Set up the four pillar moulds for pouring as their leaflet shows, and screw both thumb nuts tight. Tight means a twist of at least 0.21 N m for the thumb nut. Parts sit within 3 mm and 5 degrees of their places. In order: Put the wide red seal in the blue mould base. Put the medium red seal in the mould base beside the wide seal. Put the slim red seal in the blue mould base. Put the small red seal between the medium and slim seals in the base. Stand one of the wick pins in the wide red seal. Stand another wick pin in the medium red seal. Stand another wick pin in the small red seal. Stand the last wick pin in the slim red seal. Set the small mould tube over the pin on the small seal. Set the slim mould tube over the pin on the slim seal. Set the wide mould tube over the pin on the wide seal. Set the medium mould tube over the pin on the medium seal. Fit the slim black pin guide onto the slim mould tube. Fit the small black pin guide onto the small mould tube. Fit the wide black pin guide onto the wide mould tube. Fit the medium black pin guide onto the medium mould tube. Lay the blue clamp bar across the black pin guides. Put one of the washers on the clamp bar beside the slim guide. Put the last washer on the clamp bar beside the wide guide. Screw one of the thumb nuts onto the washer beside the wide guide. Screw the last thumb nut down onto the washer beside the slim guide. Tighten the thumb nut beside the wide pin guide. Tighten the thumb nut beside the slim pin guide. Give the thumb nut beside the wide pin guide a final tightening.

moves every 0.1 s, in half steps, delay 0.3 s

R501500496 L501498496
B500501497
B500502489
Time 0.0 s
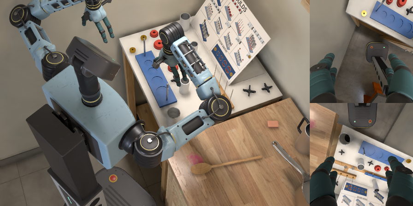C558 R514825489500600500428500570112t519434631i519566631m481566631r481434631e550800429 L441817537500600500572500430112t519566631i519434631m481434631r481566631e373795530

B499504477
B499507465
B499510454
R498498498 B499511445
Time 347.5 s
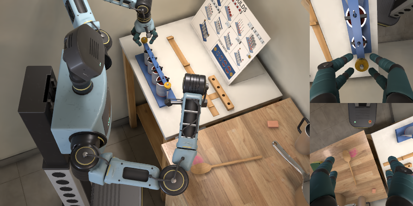C558 R530821433500600500500500600112t519434631i519566631m481566631r481434631e512796364 L488854555500600500403500476034t519525631i519475631m481475631r481525631e415774555

L498498498500458498500t500495500i500505500r500495500e498508502
L498498498500422500500t500495500i500505500m500505500r500495500
L498498498500394500500t500497499i500505499m500505499r500495499
L498500498500380500500t500491497i500514495m500514495r500486495
L498500498500374500500t500498500i500505499m500503499r500496499
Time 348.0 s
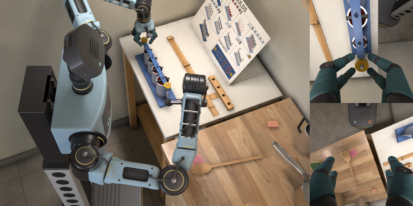C558 R530821433500600500500500600112t519434631i519566631m481566631r481434631e512795364 L488854555500600500405500470025t519521631i519479631m481479631r481521631e415775555

L496498497500372500500t500494498i500510497m500509497r500491497e502494498
L498498498500372500500t500503502i500495502m500495502r500505502
L499496496500372500500i500494502m500495502r500506502
L498498498500372500500t500504502i500492503m500493503r500508503e502498500
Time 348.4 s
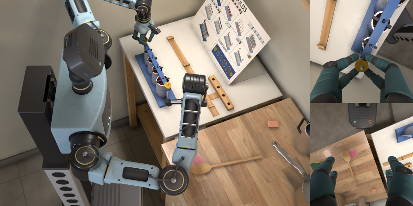C558 R530821433500600500500500600112t519434631i519566631m481566631r481434631e512795364 L488854555500600500437500422009t519514629i519488629m481488629r481513629e415774555

L498498498500378500500
L498498500500408500500i500498500m500499500r500501500
Lm500501500
hold
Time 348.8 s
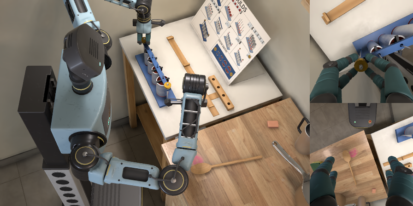C558 R530821433500600500500500600112t519434631i519566631m481566631r481434631e512795364 L489854555500600499501499400016t519516631i519484631m481483631r481517631e416773555

Lr500499500
hold
hold
L496500497t500495500i500504500m500506500r500495500
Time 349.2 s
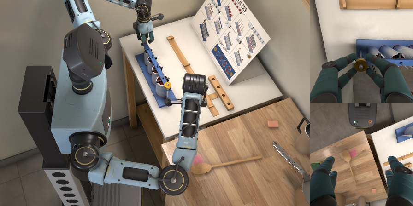C558 R530821433500600500500500600112t519434631i519566631m481566631r481434631e512795364 L489854555500600499540499408018t519517631i519483631m481482631r481518631e416773555

L495500497500502500500
L495500497500504500500t500495500r500495500
L495498497500506500500t500495500i500504501m500506500r500495500
L496498497500512500500t500495500i500504501m500506500r500495500
L498498498502520500500t500499500i500505500m500501500r500495500
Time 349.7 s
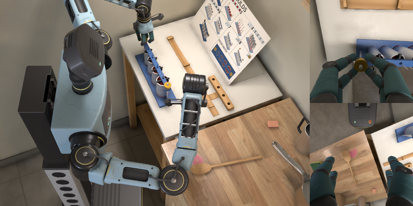C558 R530821433500600500500500600112t519434631i519566631m481566631r481434631e512795364 L488854555500600499540499408013t519513631i519485631m481486631r481514631e416773555

L498498500502532500500i500499499m500500499r500495500
L498498500500544498500t500494497i500509496m500509496r500493497
L496500497500554498500t500485493i500522489m500523489r500480489
L498498498500556500500t500481491i500528486m500527485r500475485e500506502
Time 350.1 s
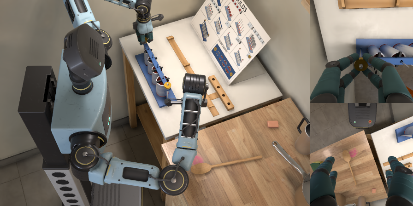C558 R530821433500600500500500600112t519434631i519566631m481566631r481434631e512795364 L488854555500600499535500406007t519510632i519487632m481490632r481510631e416773555

L498498498500542500500t499484492r500477486
Li500523487
Lt498485492i500527484m500525484r500474484
Lt498483490i500529481m500527481r500471481
